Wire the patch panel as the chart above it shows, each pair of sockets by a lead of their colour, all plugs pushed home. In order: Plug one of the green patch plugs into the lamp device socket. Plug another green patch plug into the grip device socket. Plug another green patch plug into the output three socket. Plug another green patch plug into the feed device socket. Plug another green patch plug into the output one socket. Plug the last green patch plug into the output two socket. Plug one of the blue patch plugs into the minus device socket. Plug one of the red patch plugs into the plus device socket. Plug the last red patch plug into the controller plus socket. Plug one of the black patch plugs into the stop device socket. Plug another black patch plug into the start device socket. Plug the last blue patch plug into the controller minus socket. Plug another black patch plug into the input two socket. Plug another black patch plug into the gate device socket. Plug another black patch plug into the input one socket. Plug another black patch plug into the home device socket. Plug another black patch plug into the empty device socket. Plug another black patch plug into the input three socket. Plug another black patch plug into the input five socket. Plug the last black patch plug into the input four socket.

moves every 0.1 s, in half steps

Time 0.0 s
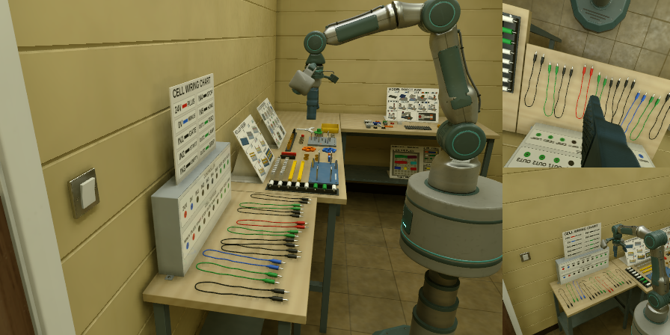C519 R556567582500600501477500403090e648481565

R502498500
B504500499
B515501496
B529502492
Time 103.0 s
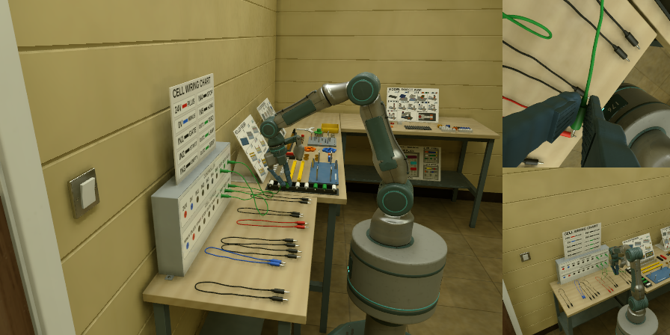C519 R540642610528596496596473506008e602540582

R468440495499566514500
R468444495502566514500
R465446495504566512500
R460450496503564512500
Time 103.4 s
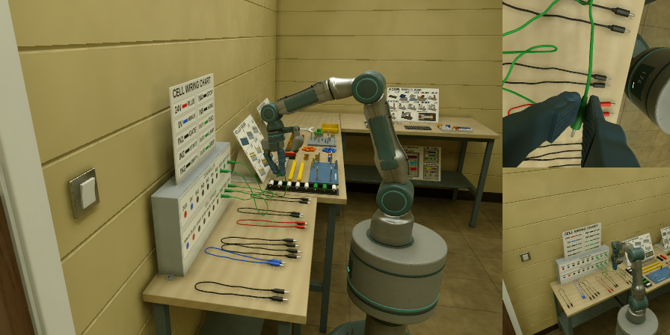C519 R532631609514598487589482459008e606538582

R456454498505564511500
R453456498509566511500
R446462497510566510500
R441474498511564509500
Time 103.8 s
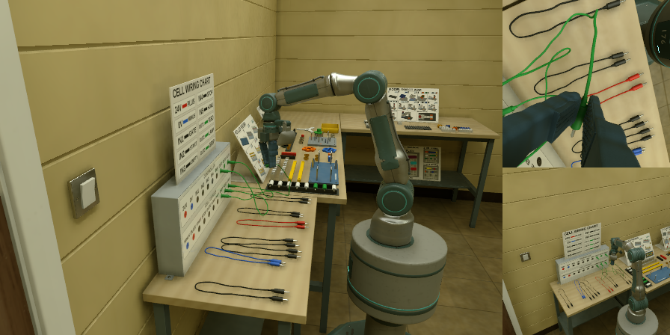C519 R521622610501599490560491421008e607538581

R436486501509564508500
R432496505510566507500
R428504509513566506500
R423512509513564505500
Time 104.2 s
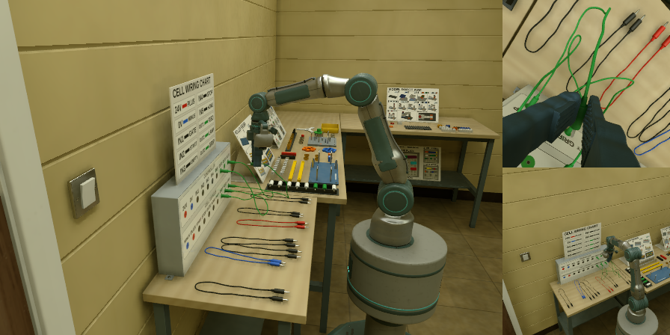C519 R506622611494600500516501401008e600540582

R423518507514560503500
R427518509510548501500
R436514511508534500500
R451508508504518502500
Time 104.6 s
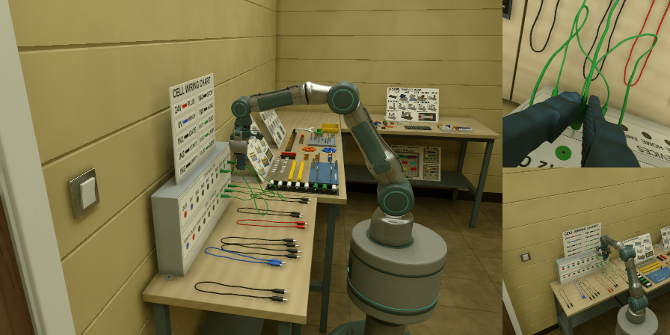C519 R490626614496600508484507402008e586547583

R467504507
R485500505
hold
hold
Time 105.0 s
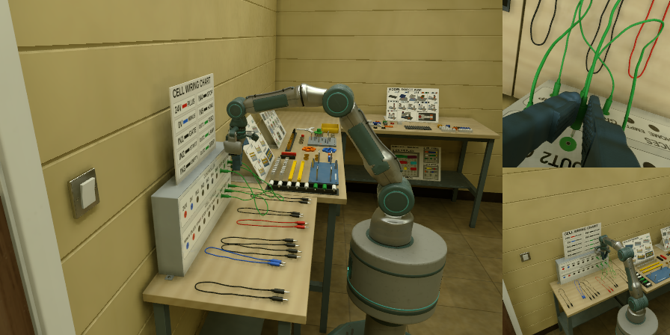C519 R487627614495600508483507402008e581550584

hold
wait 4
R498498502500502500500
R492498503
R489500504
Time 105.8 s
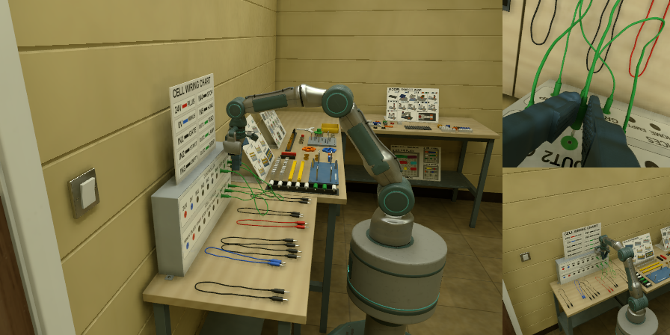C519 R486627615495600508483507402008e580551584

R489498504
R487496504
R486496502
hold
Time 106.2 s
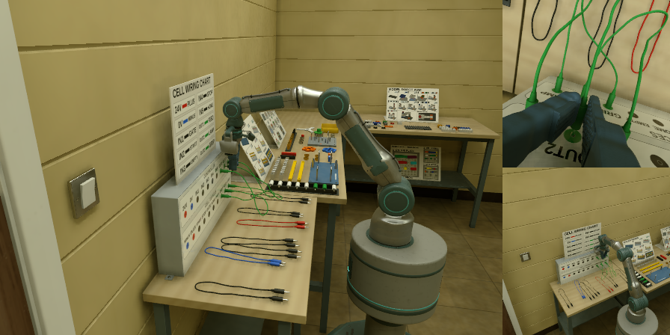C519 R483627615496600508483507402008e577553585

hold
hold
R490498504
R483500505
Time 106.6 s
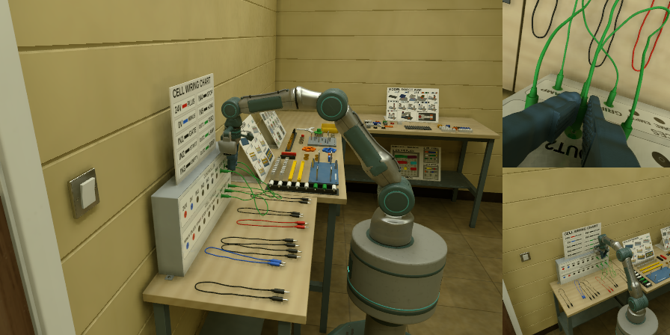C519 R481627616496600508483507402008e576554585

R481500505
R485502505
hold
hold
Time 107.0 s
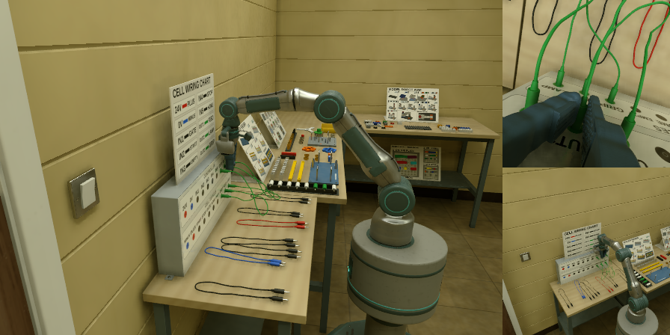C519 R480627616496600508483507402008e574556586

R498500500
R500500500
hold
hold
hold
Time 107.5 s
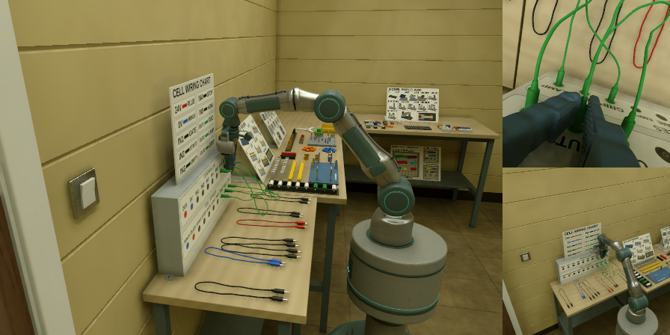C519 R480627616496600508483507402008e574555586

R500500500500502500514
R500500500500502500509
hold
hold
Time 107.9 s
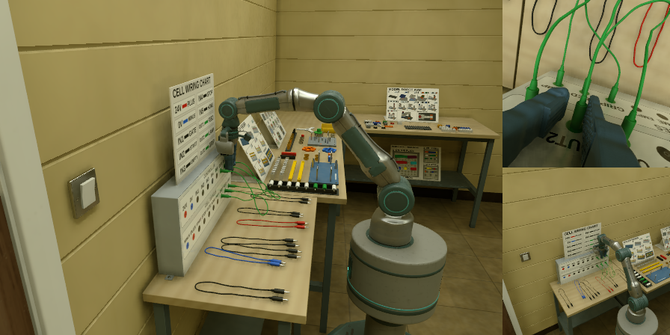C519 R479628616496600508482507402018e574556586

R504496501
hold
R511486496500496500500
R523468490500490500500
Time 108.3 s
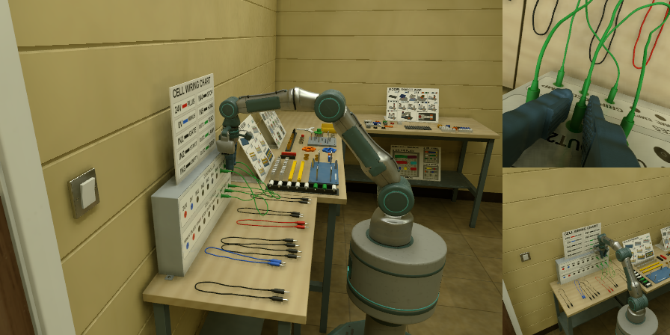C519 R481626615496600508484507402017e575555585

R534460464500476500500
R540466429498456500500
R537482406498442498504
R528496404498434498500
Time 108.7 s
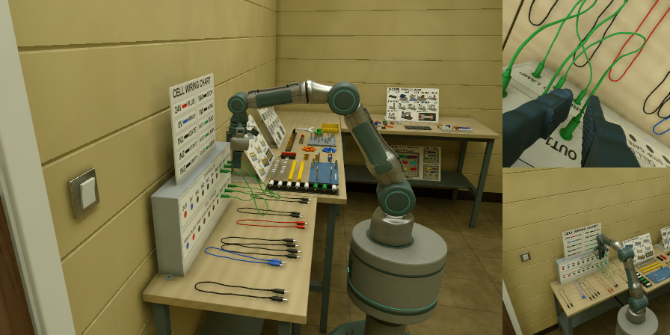C519 R488621600493600506518507402019e585547579

R523506410496432498500
R521508417497430497497
R523512421497430497500
R522516423497432496500
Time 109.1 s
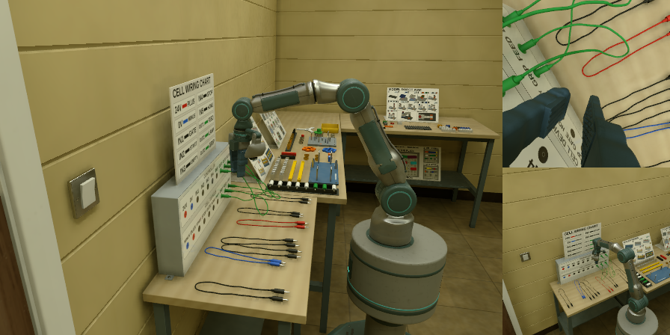C519 R492623582494600501565504424018e590544574

R519516427498432496500
R517516430499432496500
R519518434498432497500
R522520435498430497500
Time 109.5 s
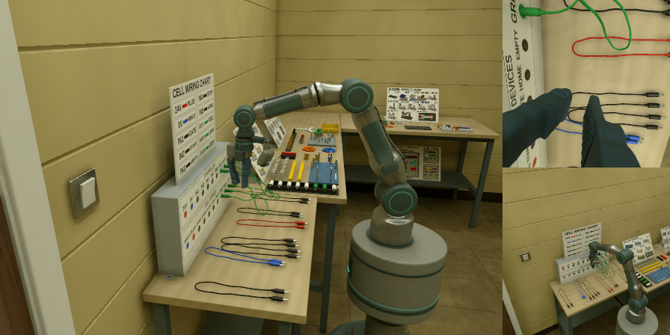C519 R496628567497600498594502466018e591543569

R520522436499430498500
R519526436499432498500
R519530438501432496500
R516530440502432496500
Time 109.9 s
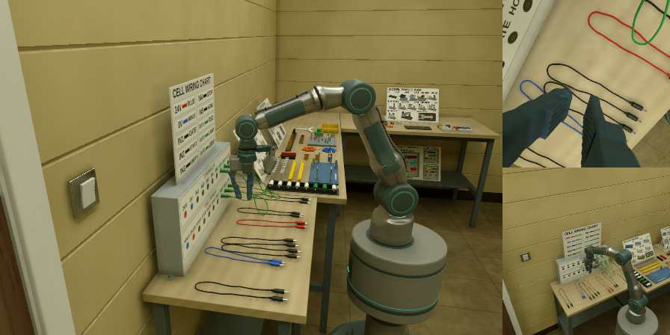C519 R500634553501600498599499517018e591544565

R516532437500432498500
R519532437500432498500
R520534435501430498500
R520536433503430499500
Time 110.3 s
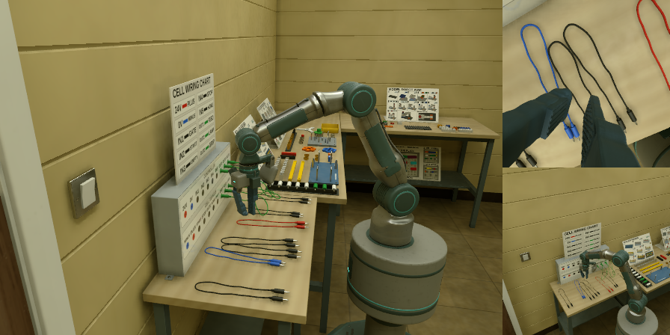C519 R503642538503600501577497564018e589545559

R521542429503432500500
R523548426501432499500
R523554427500436500500
R521560432501446502500
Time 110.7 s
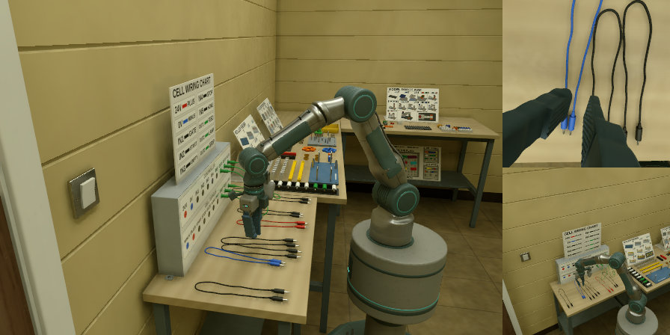C519 R508654523502600504538495592018e587547551

R516556450501460502500
R510552475500478500500
R504538493
hold
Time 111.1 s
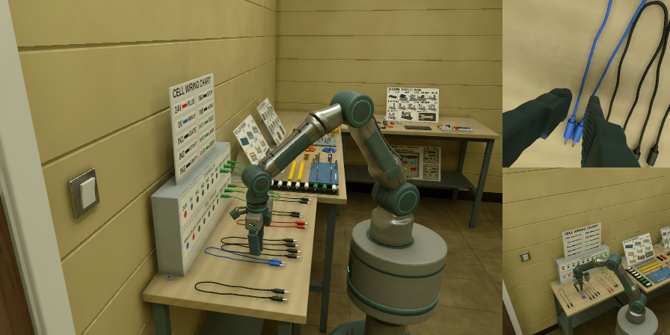C519 R510664517502600505524495597018e584550546

R504500501
hold
hold
hold
R497510497500500500503
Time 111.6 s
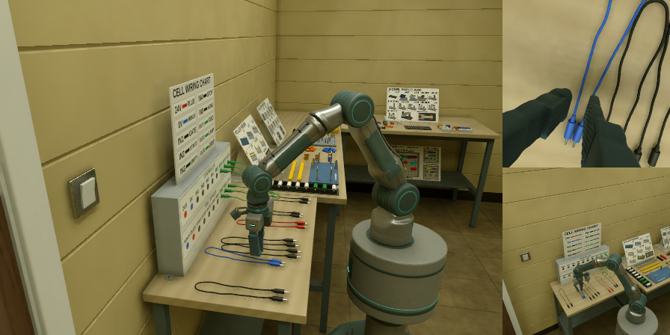C519 R510664517502600505524495597018e584550547

R495522495
R495528497
R498524500
R501522504
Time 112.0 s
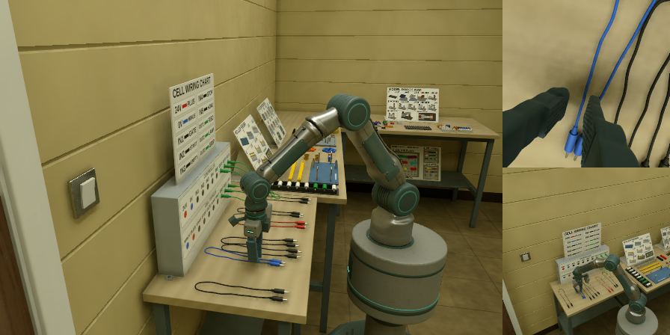C519 R509669517502600505524495597021e581553545

R505522503
R513514501
R522506498
R532500498
